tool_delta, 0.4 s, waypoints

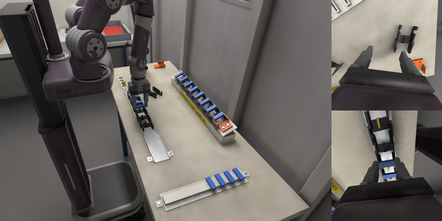R -114 592 856, 0 100 -1, -94 0 -35, 47. L -144 585 1306, 0 100 -1, 23 1 97, 76. Base. Camera 658, 1 59 81, 100 -2 0

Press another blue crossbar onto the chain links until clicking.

R498499503500499500490 L520554519499500488500 B500500500
